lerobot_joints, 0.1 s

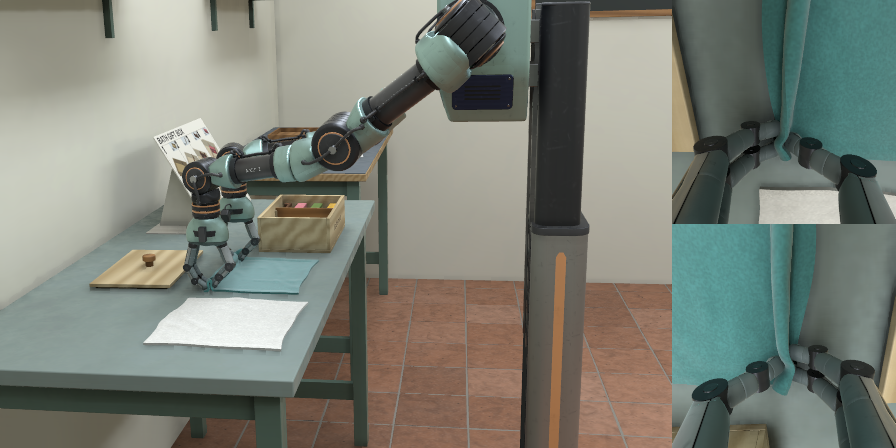R joints 42 -13 41 -10 -84 10, 607 -109 15, -1 0 -100, 100 0 -1, 1, tips 0 -8 140, 12 11 143, -12 10 143. L joints 45 -14 34 -10 -80 12, 614 92 14, 0 0 -100, -100 0 0, 1, tips 0 8 140, 12 -10 142, -12 -10 142. Torso joints 800. Base. Camera 87 1746 563, 15 -96 -24, -99 -15 -2
{"right_j1.pos": 41.8, "right_j2.pos": -12.9, "right_j3.pos": 41.0, "right_j4.pos": -9.8, "right_j5.pos": -83.8, "right_j6.pos": 9.6, "right_grip.pos": 1, "right_thumb_x.pos": 0.0, "right_thumb_y.pos": -8.1, "right_thumb_z.pos": 140.1, "right_index_x.pos": 11.5, "right_index_y.pos": 10.9, "right_index_z.pos": 142.9, "right_middle_x.pos": -11.5, "right_middle_y.pos": 10.1, "right_middle_z.pos": 143.1, "left_j1.pos": 45.1, "left_j2.pos": -14.0, "left_j3.pos": 34.5, "left_j4.pos": -9.9, "left_j5.pos": -80.4, "left_j6.pos": 11.7, "left_grip.pos": 1, "left_thumb_x.pos": 0.0, "left_thumb_y.pos": 7.9, "left_thumb_z.pos": 139.6, "left_index_x.pos": 11.5, "left_index_y.pos": -10.3, "left_index_z.pos": 142.4, "left_middle_x.pos": -11.5, "left_middle_y.pos": -10.4, "left_middle_z.pos": 142.5, "t1.pos": 799.9, "forward.pos": 0.0, "left.pos": 0.0, "turn_left.pos": 0.0}

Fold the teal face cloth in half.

{"right_j1.pos": 41.7, "right_j2.pos": -12.9, "right_j3.pos": 40.8, "right_j4.pos": -9.8, "right_j5.pos": -83.7, "right_j6.pos": 9.6, "right_grip.pos": 0, "right_thumb_x.pos": 0.0, "right_thumb_y.pos": -4.1, "right_thumb_z.pos": 140.1, "right_index_x.pos": 11.5, "right_index_y.pos": 5.9, "right_index_z.pos": 142.9, "right_middle_x.pos": -11.5, "right_middle_y.pos": 5.1, "right_middle_z.pos": 143.1, "left_j1.pos": 45.0, "left_j2.pos": -14.0, "left_j3.pos": 34.4, "left_j4.pos": -9.9, "left_j5.pos": -80.3, "left_j6.pos": 11.7, "left_grip.pos": 0, "left_thumb_x.pos": 0.0, "left_thumb_y.pos": 2.9, "left_thumb_z.pos": 139.6, "left_index_x.pos": 11.5, "left_index_y.pos": -5.3, "left_index_z.pos": 142.4, "left_middle_x.pos": -11.5, "left_middle_y.pos": -5.4, "left_middle_z.pos": 142.5, "t1.pos": 799.9, "forward.pos": 0.1, "left.pos": 0.0, "turn_left.pos": 0.0}
